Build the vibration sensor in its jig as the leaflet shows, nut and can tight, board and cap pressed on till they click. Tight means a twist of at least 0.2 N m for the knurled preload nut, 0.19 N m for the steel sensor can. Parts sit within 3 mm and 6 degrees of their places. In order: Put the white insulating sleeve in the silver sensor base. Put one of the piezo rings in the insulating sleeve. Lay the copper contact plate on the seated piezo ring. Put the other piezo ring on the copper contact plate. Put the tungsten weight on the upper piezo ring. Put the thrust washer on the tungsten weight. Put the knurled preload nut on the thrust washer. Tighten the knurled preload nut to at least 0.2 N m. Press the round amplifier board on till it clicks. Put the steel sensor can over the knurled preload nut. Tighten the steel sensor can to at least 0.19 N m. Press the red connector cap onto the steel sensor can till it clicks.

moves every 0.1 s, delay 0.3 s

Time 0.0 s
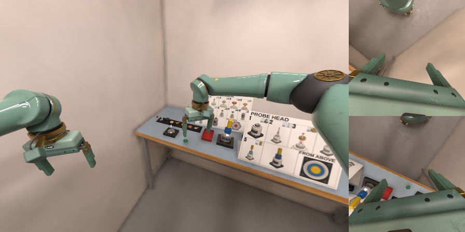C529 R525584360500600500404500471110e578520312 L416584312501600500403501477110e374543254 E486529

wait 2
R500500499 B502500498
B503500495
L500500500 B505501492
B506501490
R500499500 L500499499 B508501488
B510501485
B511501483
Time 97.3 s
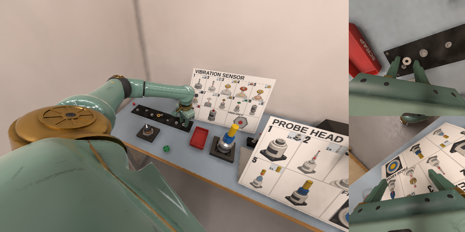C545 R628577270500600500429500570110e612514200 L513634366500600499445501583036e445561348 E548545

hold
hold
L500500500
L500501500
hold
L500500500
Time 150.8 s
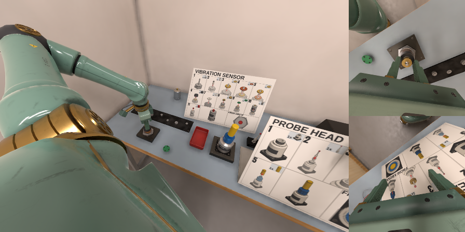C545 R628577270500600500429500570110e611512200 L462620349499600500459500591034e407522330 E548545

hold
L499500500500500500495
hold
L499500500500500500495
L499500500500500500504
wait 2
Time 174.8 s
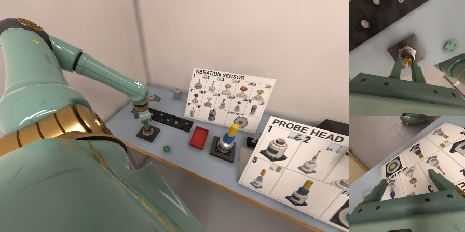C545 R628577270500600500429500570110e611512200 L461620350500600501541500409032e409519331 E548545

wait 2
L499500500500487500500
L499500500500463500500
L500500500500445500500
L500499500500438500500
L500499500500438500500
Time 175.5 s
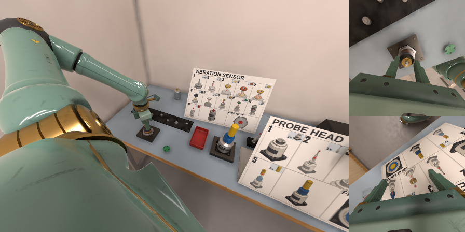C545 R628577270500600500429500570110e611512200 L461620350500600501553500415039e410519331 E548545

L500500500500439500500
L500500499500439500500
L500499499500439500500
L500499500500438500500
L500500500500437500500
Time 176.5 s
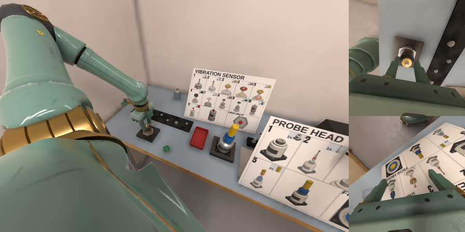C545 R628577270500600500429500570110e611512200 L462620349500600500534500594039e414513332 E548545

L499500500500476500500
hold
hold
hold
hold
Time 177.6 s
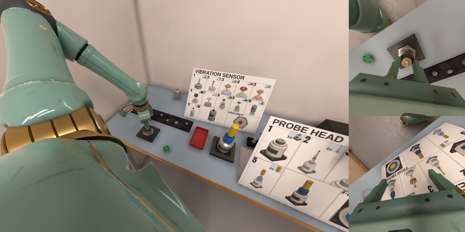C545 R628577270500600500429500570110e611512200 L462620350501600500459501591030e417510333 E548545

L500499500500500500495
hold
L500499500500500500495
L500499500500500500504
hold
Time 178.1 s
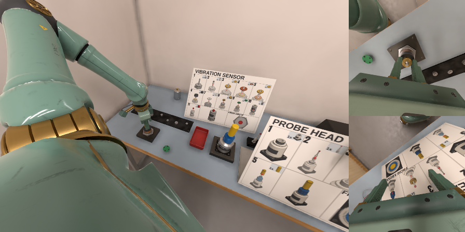C545 R628577270500600500429500570110e611512200 L462620349500600499459501591025e417510333 E548545

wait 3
L500499500500509500500
L500499500500525500500
L500499500500536500500
L500499499500540500500
L499499499500541500500
L499499499500541500500
L500499499500541500500
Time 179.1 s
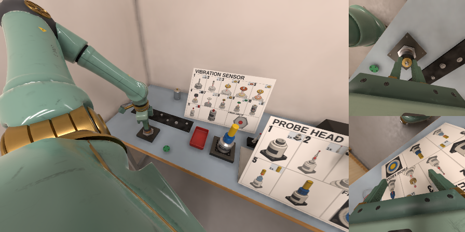C545 R628577270500600500429500570110e611512200 L462620349500600499495501600025e416511333 E548545

L500499499500542500500
L500499499500541500500
L500499499500541500500
L500499499500541500500
L499499499500541500500
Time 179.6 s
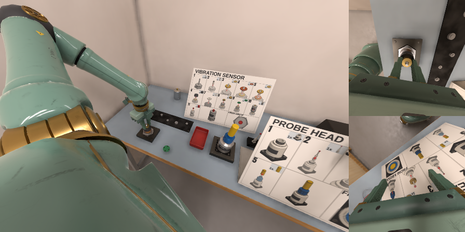C545 R628577270500600500429500570110e611512200 L461620349500600499565501576025e414514332 E548545

L500499499500541500500
L500499500500541500500
L500499500500541500500
L500499500500542500500
L500499499500541500500
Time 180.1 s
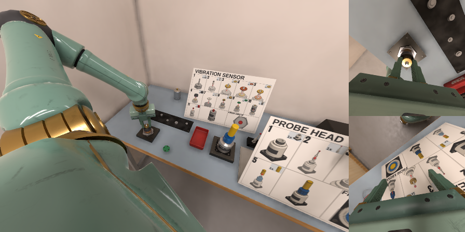C545 R628577270500600500429500570110e611512200 L461620350499600500599501512025e412516332 E548545

L499499499500541500500
L500499500500542499500
L500499500500493500500
L500500499500476500504
hold
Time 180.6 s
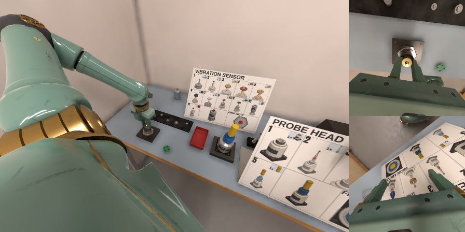C545 R628577270500600500429500570110e611512200 L461620350500600500581500442026e411517331 E548545

hold
hold
L500500500500500500514
hold
hold
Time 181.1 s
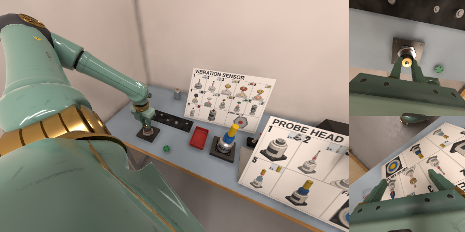C545 R628577270500600500429500570110e611512200 L461620350500600500588500453025e411517331 E548545

hold
L500499499500488500500
L500499499500465500500
L499499500500448500500
L499500500500443500500
L500500500500443500500
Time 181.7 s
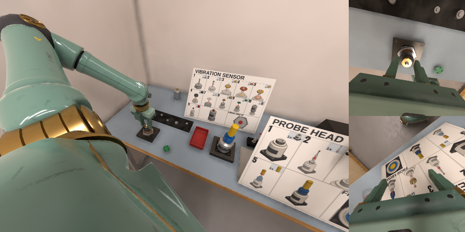C545 R628577270500600500429500570110e611512200 L461620350500600500594500465039e412517332 E548545

L500500499500455500500
L500499500500477500500
hold
hold
L500500499
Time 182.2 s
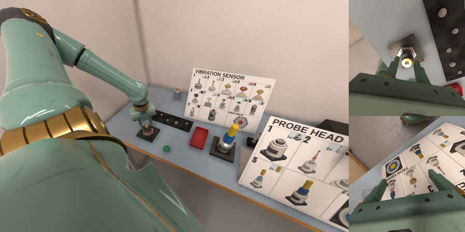C545 R628577270500600500429500570110e611512200 L461621349500600500587500548039e413514332 E548545

hold
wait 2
L499499500500500500495
hold
L500500500500500500495
L500500499
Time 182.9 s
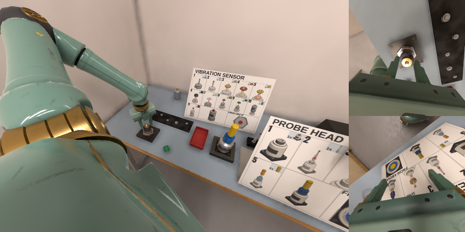C545 R628577270500600500429500570110e611512200 L461620349500600500585500553035e414514332 E548545

L500500499500500500495
hold
L500499500500500500495
hold
L500499500500500500495
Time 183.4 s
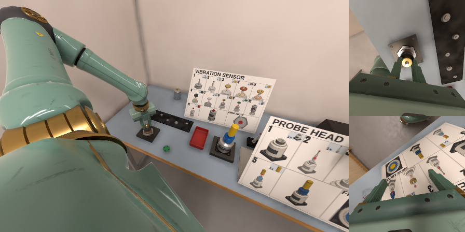C545 R628577270500600500429500570110e611512200 L461620349500600500585500553026e414514332 E548545

L500499500500500500504
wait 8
L500499500500503500500
L500499500500507500500
L500499499500510500500
L500499499500511500500
L500500500500512500500
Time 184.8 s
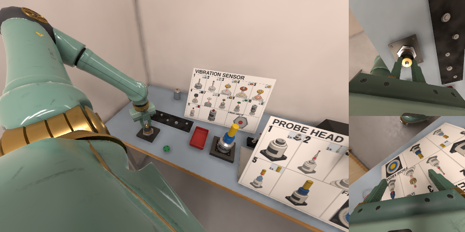C545 R628577270500600500429500570110e611512200 L461620349500600499586501551025e413514332 E548545

L499500500500512500500
L499500500501510500500
L500500500501507500500
L500500499500505500500
L500500499500504500500
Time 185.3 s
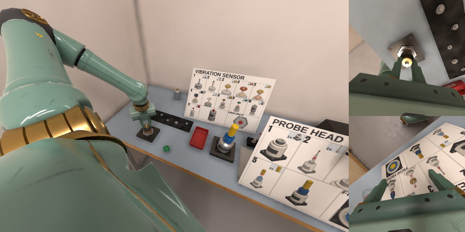C545 R628577270500600500429500570110e611512200 L461620350500600499594501535025e413515332 E548545

L500500499500504500500
L500499500500507500500
L500499500500510500500
L500500500500511500500
L500500499500511500500
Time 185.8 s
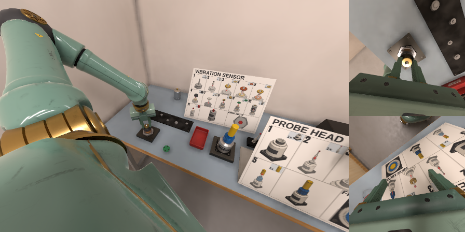C545 R628577270500600500429500570110e611512200 L461620349499600500597501526025e413515332 E548545

L500500499500511499500
L500500500500511499500
L499500500500511500500
L499500500500510500500
L500500500500508500500
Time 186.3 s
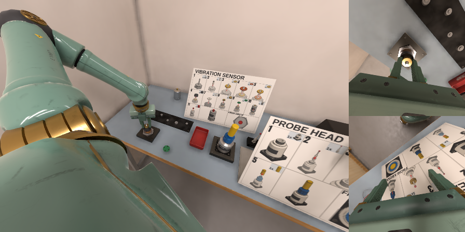C545 R628577270500600500429500570110e611512200 L461620349500600500600500507025e412515332 E548545

L500500500500505500500
L500500500500504500500
L500500500500499500500
hold
L500500499500499500500
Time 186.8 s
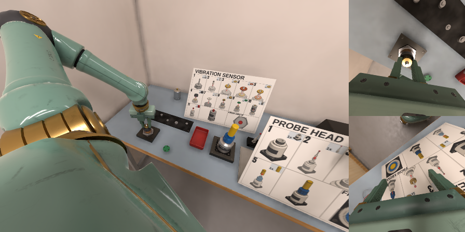C545 R628577270500600500429500570110e611512200 L461620350500600500600500492025e412516332 E548545

hold
hold
L500500500500500500515
L500500500500500500514
hold
hold
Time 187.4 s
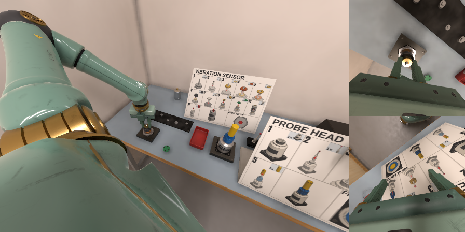C545 R628577270500600500429500570110e611512200 L461620350500600500600500493025e412516332 E548545

hold
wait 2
L500499499500488500500
L499499499500465500500
L499499500500448500500
L500500500500456500500
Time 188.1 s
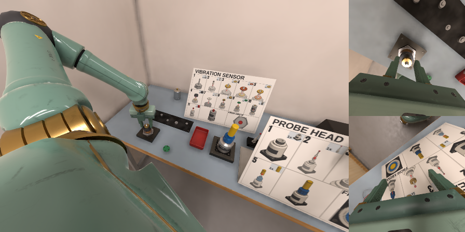C545 R628577270500600500429500570110e611512200 L461621350500600500600500494039e412516332 E548545

L500500500500478500500
L500500500500494500500
hold
hold
hold
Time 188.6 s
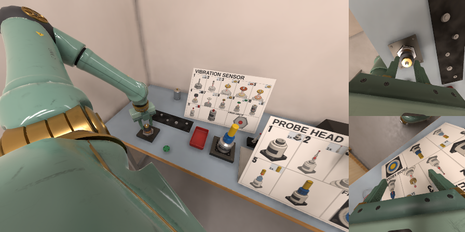C545 R628577270500600500429500570110e611512200 L461621349500600500585500553039e414514332 E548545

L500499499500500500461
hold
hold
hold
hold
hold
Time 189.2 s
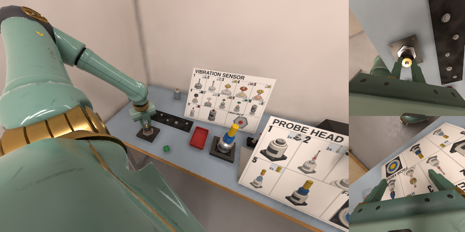C545 R628577270500600500429500570110e611512200 L461620349500600500585500553024e414514332 E548545

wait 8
L500500500500503500500
L500500500500507500500
L499500500500511500500
L499500500500511500500
L500500500500508500500
L500500500500505500500
L500500500500505500500
L500500500500499500500
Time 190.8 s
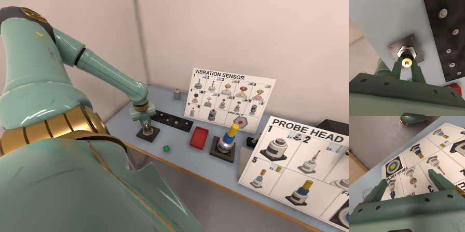C545 R628577270500600500429500570110e611512200 L461620350500600500591501542024e413514332 E548545

hold
hold
hold
hold
L500500500500500500515
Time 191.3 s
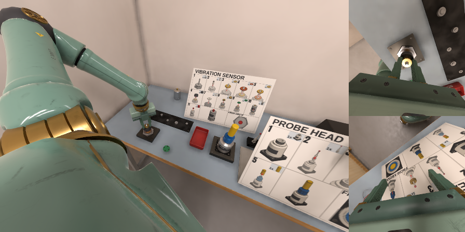C545 R628577270500600500429500570110e611512200 L461620350500600500591501541024e413514332 E548545

L500500500500500500514
hold
L499499499
hold
hold
hold
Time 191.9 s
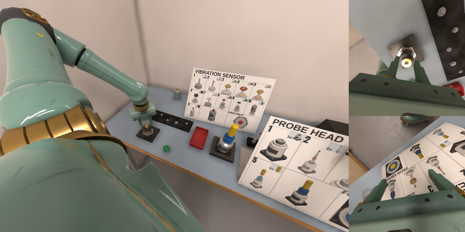C545 R628577270500600500429500570110e611512200 L461621350500600499591501541038e413515332 E548545

L500500500
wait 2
L500497500500497500512
L500494500500494500500
L500491500501491500500
L500489499501488500500
L500487499500484500500
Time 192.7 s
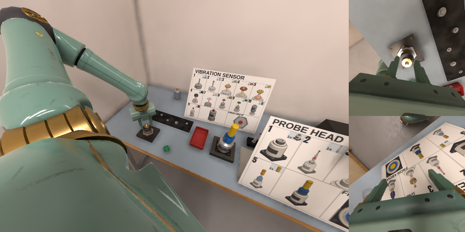C545 R628577270500600500429500570110e611512200 L461620350500600499590501544050e414513332 E548545

L502487497500481500500
L505492495500481500500
L508498492500481500500
L510500490500481500500
L511500489500481500500
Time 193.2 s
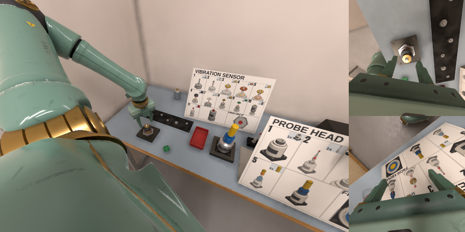C545 R628577270500600500429500570110e611512200 L462615349500600500577500563050e415508330 E548545

L510501490500480500500
L510501491500480500500
L510501491500480500500
L509500491500481499500
L509500490500481499500
